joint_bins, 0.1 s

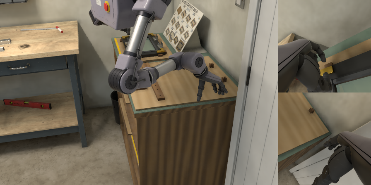R joints -42 14 136 0 -58 8, 257 -318 92, -1 -10 -100, 100 5 -2, 96, tips 15 -12 123, 26 105 124, 5 106 125, -16 106 122, -40 102 103. L joints 1 43 69 7 -66 81, 381 704 56, 0 0 -100, -13 -99 0, 15, tips 15 -25 109, 23 -67 109, 5 -43 74, -11 -40 66, -27 -38 59. Torso joints 598. Base. Camera -613 -1240 843, 42 76 -51, 86 -50 -4

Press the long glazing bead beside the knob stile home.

128 128 128 128 128 128 255 128 128 128 128 128 128 128 128 128 128 128 128 128 128 128 129 126 124 126 131 128 41 128 128 128 128 128 128 128 128 128 128 128 128 128 128 128 128 128 128 128
